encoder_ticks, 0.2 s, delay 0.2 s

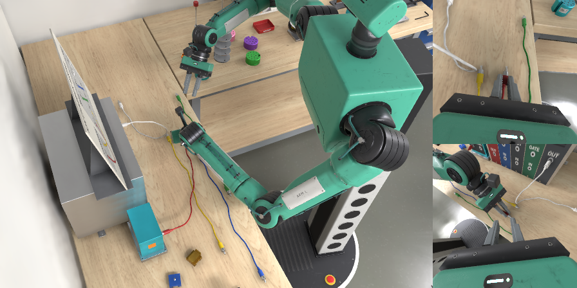R joints 4 72 -19 124 83 -52 -25, 476 -308 178, 34 53 -78, 84 -54 0, 25. L joints 31 -4 -58 76 42 -58 -28, 515 -241 22, 10 -66 -75, -99 -15 0, 12. Torso joints 779. Base. Camera 611 824 1327, -13 -60 -79, -99 17 4
2098,2867,1827,3455,2989,1459,1760,25,2404,2004,1387,2918,2531,1382,1730,12,779,0,0,2048

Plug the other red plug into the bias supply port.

2099,2867,1827,3455,2989,1459,1760,25,2358,2016,1423,3053,2345,1315,1967,0,779,0,0,2048
